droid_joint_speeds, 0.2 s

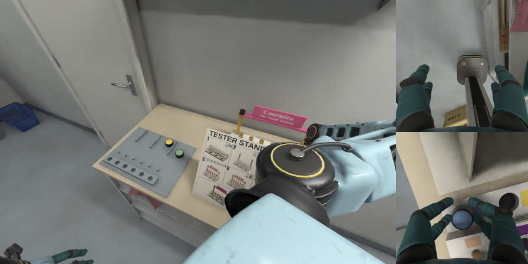R joints 76 132 -126 88 115 -58 -60, 15 -594 55, -1 26 -97, 100 1 -1, 25, tips 19 -23 130, 19 18 129, -19 28 131, -19 -27 131. L joints 49 46 -67 119 -118 95 -24, 383 149 119, 0 0 -100, 0 -100 0, 112, tips 19 66 131, 19 -66 131, -19 -66 131, -19 66 131. Torso joints 815. Base. Head -50 45. Camera 103 -64 668, 45 -55 -70, -77 -64 0

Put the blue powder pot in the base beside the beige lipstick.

[0.08, -0.06, -0.11, -0.06, 0.00, 0.06, -0.01, 0.78, 0.000, 0.000, 0.000, 0.000, 0.000, 0.000, 0.000, 0.000, 0.000, 0.000, 0.000, 0.000, 0.00, 0.00, 0.00, 0.00, 0.00, 0.00, 0.00, 0.00, 0.000, 0.000, 0.000, 0.000, 0.000, 0.000, 0.000, 0.000, 0.000, 0.000, 0.000, 0.000, 0.000, 0.000, 0.000, 0.00, 0.00, 0.00]
